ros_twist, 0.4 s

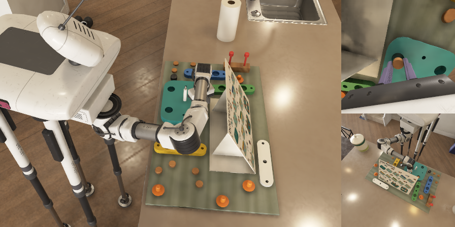R 545 305 72, 0 0 -100, -72 -70 0, 29. Base. Camera 742 -719 1226, -20 62 -76, 95 32 1

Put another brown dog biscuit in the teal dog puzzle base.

twist: {linear: {x: -0.001, y: 0.000, z: -0.029}, angular: {x: 0.00, y: 0.00, z: 0.00}}
gripper: {position: 0.027}
cmd_vel: {linear: {x: 0.000, y: 0.000}, angular: {z: 0.000}}
